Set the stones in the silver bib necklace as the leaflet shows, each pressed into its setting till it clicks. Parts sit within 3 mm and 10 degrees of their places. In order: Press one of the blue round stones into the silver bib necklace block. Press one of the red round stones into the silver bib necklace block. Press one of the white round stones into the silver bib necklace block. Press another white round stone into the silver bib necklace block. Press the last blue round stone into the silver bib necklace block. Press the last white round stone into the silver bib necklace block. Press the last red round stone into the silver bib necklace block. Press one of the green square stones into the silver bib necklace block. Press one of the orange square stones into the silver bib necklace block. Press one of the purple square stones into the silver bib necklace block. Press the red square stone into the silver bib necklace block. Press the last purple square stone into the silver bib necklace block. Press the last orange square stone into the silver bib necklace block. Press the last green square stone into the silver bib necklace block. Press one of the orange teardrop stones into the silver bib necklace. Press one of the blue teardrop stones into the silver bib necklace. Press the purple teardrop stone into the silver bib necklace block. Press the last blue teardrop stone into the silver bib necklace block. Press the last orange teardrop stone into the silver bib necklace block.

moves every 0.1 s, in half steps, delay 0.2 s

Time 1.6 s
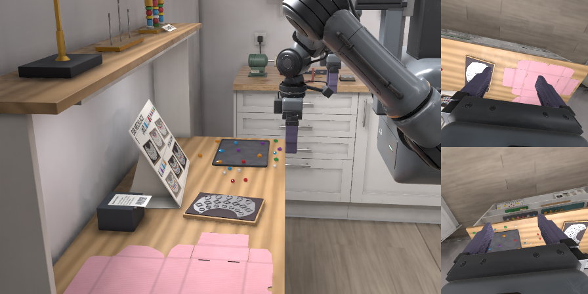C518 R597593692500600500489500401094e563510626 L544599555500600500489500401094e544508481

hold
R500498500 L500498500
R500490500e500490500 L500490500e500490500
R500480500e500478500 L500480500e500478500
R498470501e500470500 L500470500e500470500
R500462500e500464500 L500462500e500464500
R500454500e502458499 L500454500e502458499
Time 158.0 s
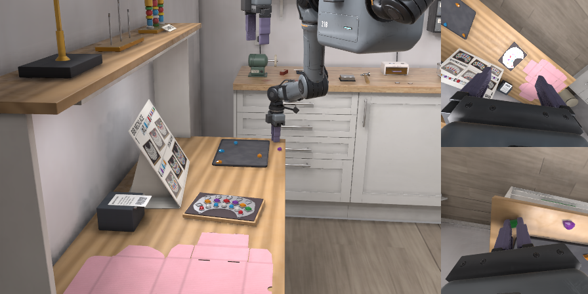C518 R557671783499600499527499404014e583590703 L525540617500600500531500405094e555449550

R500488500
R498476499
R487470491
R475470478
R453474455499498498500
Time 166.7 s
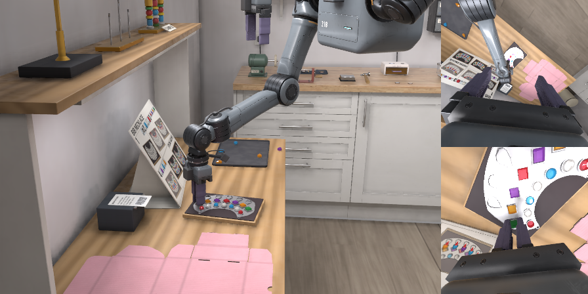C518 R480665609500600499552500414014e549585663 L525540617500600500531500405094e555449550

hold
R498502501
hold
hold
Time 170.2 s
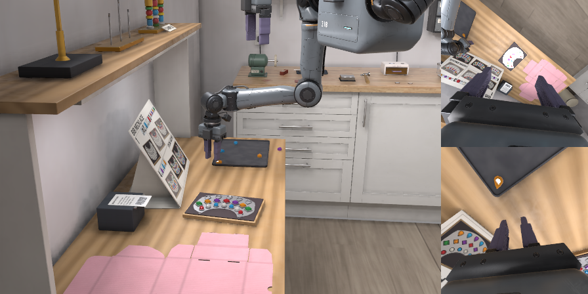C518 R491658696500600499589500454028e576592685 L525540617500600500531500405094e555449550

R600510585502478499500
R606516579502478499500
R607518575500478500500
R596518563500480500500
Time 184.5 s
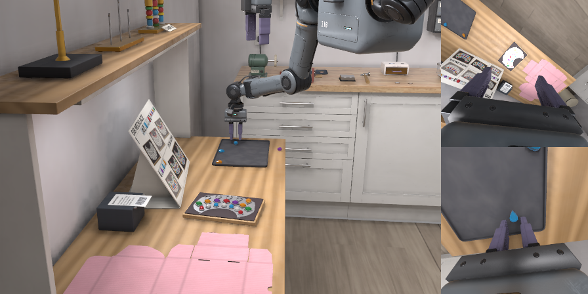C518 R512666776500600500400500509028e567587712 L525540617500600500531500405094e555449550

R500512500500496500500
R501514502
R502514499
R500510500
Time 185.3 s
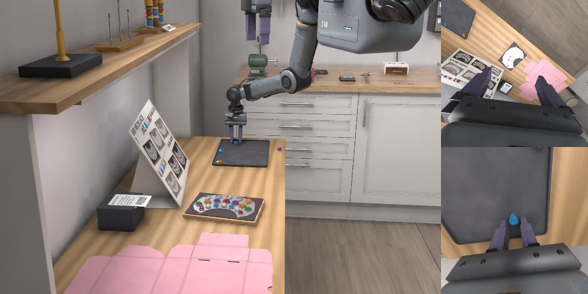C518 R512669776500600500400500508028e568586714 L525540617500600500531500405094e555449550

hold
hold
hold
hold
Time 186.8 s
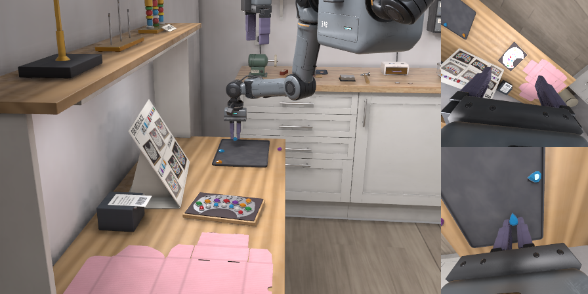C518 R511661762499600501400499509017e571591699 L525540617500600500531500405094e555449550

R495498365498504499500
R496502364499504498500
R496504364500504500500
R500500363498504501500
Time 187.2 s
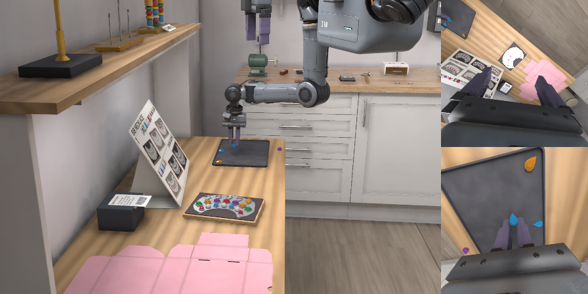C518 R510659733499600500401499512017e581592682 L525540617500600500531500405094e555449550

R500496361498506501500
R500496363
R502500369500504500500
R504500368498504501500
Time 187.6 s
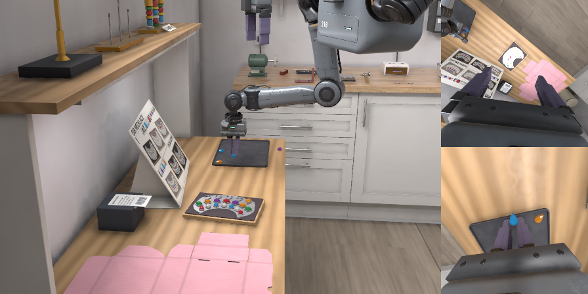C518 R509659706500600500401500515017e594590679 L525540617500600500531500405094e555449550

R505500366498504501500
R507504365498504501500
R509506371500504500500
R511504371500504500500
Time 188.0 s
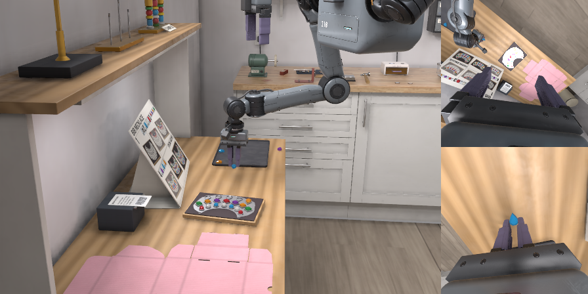C518 R509659676499600500402499519017e598590687 L525540617500600500531500405094e555449550

R511502373498504501500
R512500383498504501500
R511498394
R507498417500502500500
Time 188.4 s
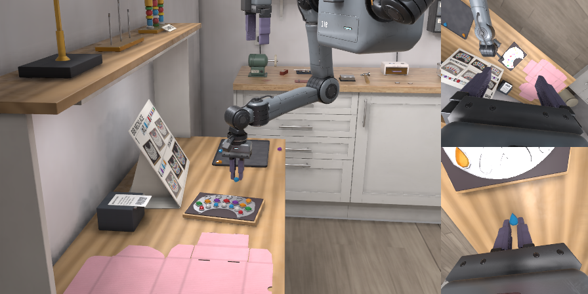C518 R511660644499600501403499523017e588591691 L525540617500600500531500405094e555449550

R504500439
R504504460
R503506474498502501500e487500491
R503508487
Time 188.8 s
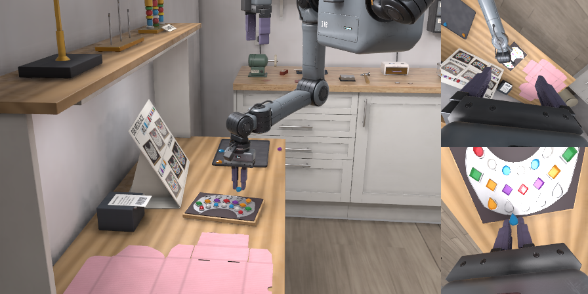C518 R513660625499600501403499524017e579592686 L525540617500600500531500405094e555449550

R499508498
R499506498499500498500
hold
hold
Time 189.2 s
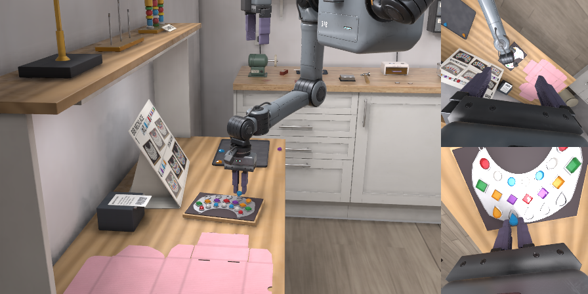C518 R513662621499600500403499525017e577592685 L525540617500600500531500405094e555449550

hold
hold
hold
R500504500
R500508500
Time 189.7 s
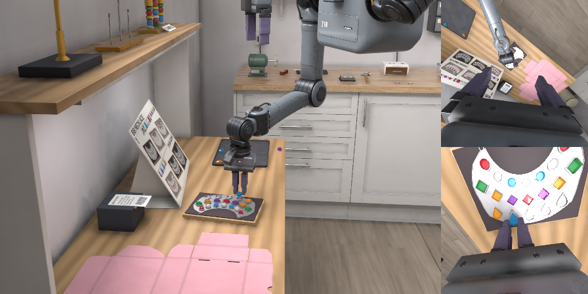C518 R513662621500600500403499525017e577592684 L525540617500600500531500405094e555449550

R498510501
R498510501
R500510500
R500508500
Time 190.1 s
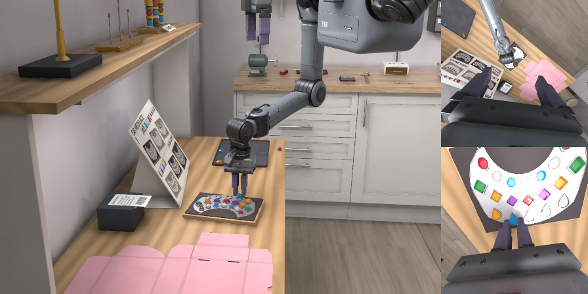C518 R513664621500600500403499525017e577592684 L525540617500600500531500405094e555449550

R500508500
R501508502
hold
hold
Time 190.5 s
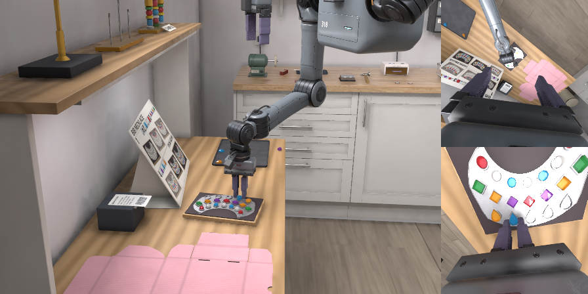C518 R513665621500600500403500525017e577592684 L525540617500600500531500405094e555449550

R498502501
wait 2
R499500502
hold
R499498502
hold
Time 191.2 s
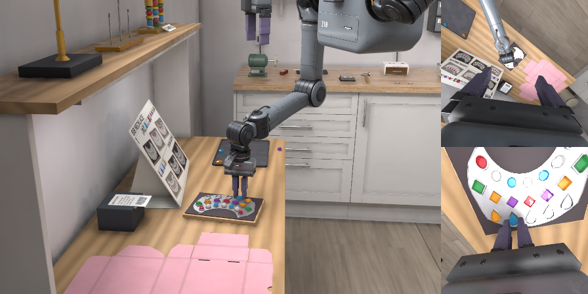C518 R513666621500600500403500525017e577592684 L525540617500600500531500405094e555449550

hold
hold
R500490500
R500480500
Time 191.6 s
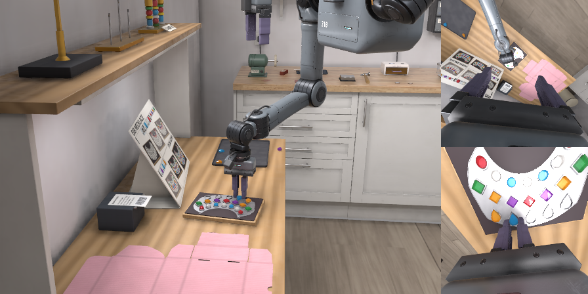C518 R513665621500600500403500525017e577592684 L525540617500600500531500405094e555449550

R500480500
R501488498
R501494498
hold
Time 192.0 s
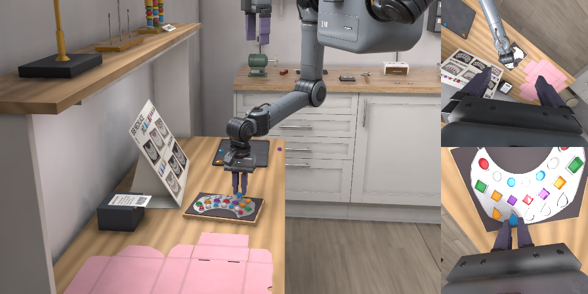C518 R513662621499600500403499525017e577592684 L525540617500600500531500405094e555449550

R498498501
hold
R500500500
hold
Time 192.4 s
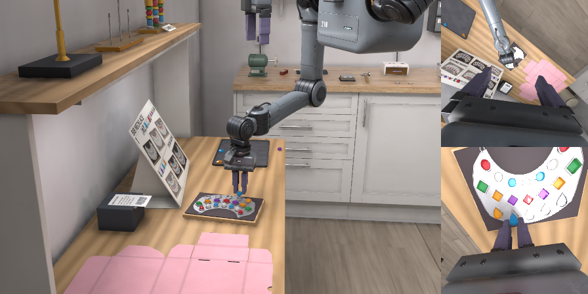C518 R513661621499600500403499525017e577592684 L525540617500600500531500405094e555449550

hold
R500506500500498500500
R501510502
R500512500
R500512500
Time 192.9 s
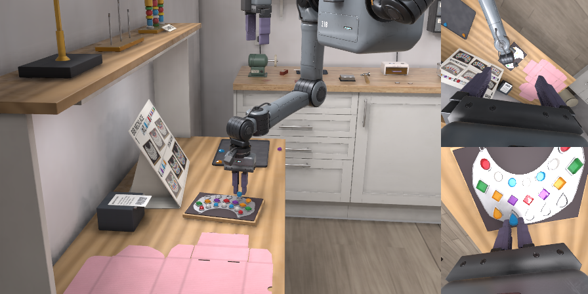C518 R513662621500600500403499524017e577592684 L525540617500600500531500405094e555449550

R500510500
R500508500
R500508500
R500506500
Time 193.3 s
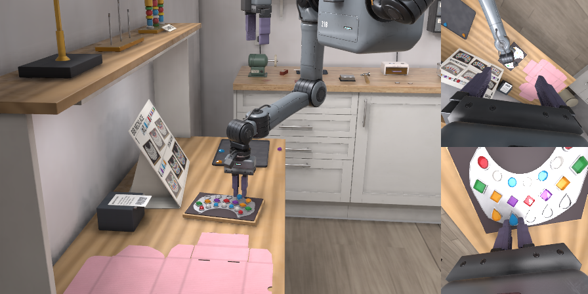C518 R513665621500600500403499524017e577592684 L525540617500600500531500405094e555449550

R500504500
hold
hold
hold
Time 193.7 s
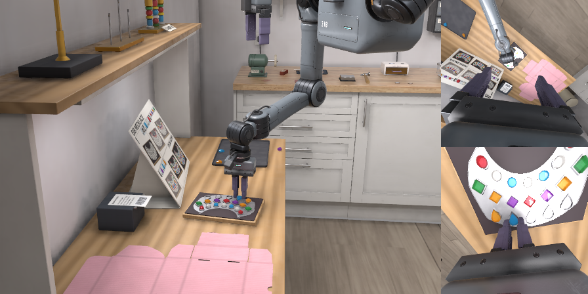C518 R513666621500600500403500524017e577592684 L525540617500600500531500405094e555449550

R501500502
R501498502
hold
hold
R500500500
R500500500500500500514
R500502500500500500504
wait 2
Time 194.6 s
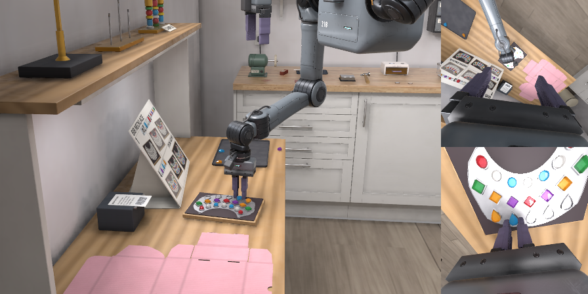C518 R513666621500600500403500524017e577592684 L525540617500600500531500405094e555449550

R500500500
hold
hold
hold
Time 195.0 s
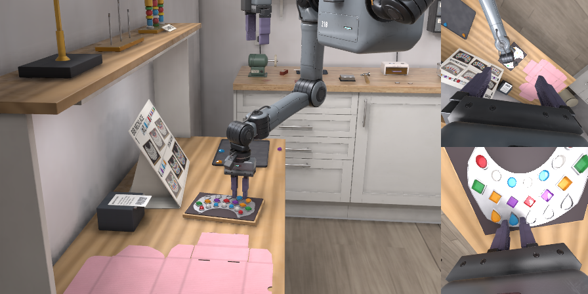C518 R513666621499600500403499524024e577592684 L525540617500600500531500405094e555449550

hold
R502488499
R501476502
R492470515
R479472530500502500507
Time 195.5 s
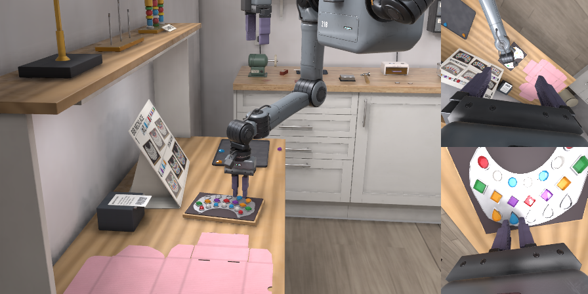C518 R514664621499600500403500524021e577592684 L525540617500600500531500405094e555449550

R465480553
R452490575500502500500
R440496593500504500500
R435496603
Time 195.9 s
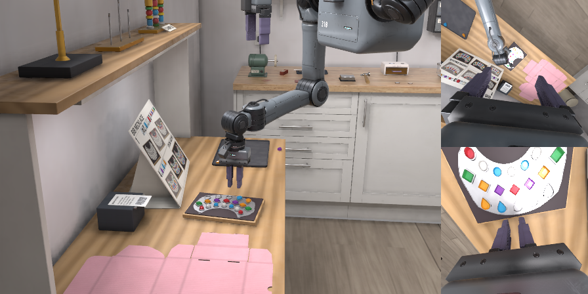C518 R508659630499600500403500525023e579592685 L525540617500600500531500405094e555449550

R436498608502502499500
R442502613502504499500
R445502618
R451500619501504502500
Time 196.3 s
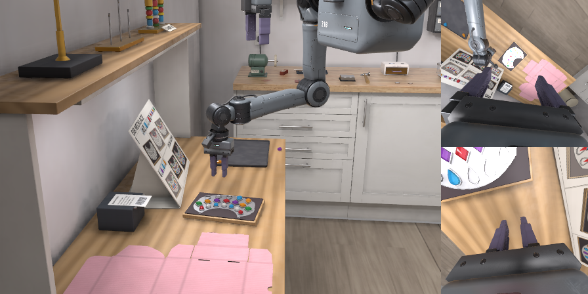C518 R496658650500600500404500527028e579592684 L525540617500600500531500405094e555449550

R456498620
R462498620502504499500
R477498622502504499500
R492496624501504502500
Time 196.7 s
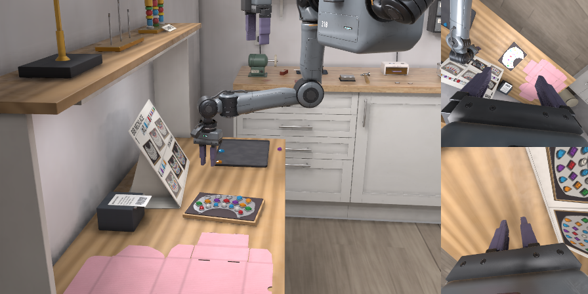C518 R484658680500600500405500530028e575592683 L525540617500600500531500405094e555449550

R515498624e493500514
R535498621502504499500
R558500615502504499500
R575504600500504500500
